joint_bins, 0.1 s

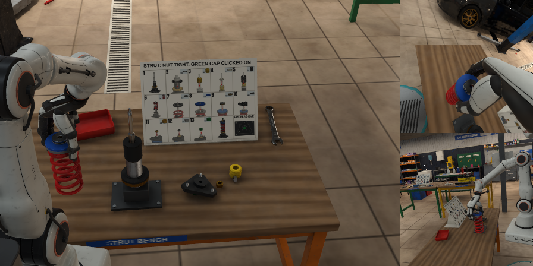R joints 1 -4 127 19 60 -93, 448 96 941, -18 -7 -98, 53 83 -16, 70, tips 21 21 176, 35 111 178, 9 113 178, -14 61 80, -31 59 72. Torso joints 465. Base. Camera -550 -407 1861, 77 9 -63, 13 -99 2

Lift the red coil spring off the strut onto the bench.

127 136 133 139 116 121 104 128 128 128 128 128 128 128 128 128 128 128 128 128 128 128 128 128 128 128
